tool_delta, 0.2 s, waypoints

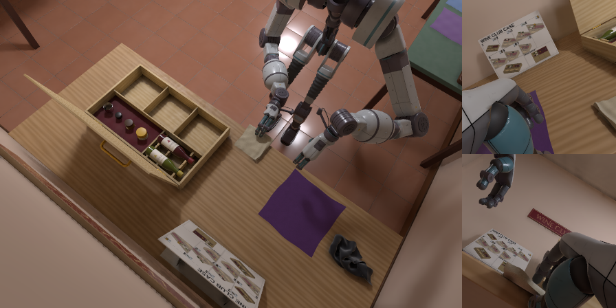R 263 1364 717, -47 47 -75, -25 -88 -40, 20, tips 22 38 154, 30 79 155, 5 78 155. L 419 1224 532, -11 99 8, 61 0 80, 50, tips 21 -23 153, 30 -93 155, 6 -93 154. Base. Camera 2197, 7 91 40, 100 -8 0

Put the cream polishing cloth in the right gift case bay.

R499500498500500500491t500505500i500494500m500494500 L500500500500500500499t500500500i500500500m500500500 B500500500
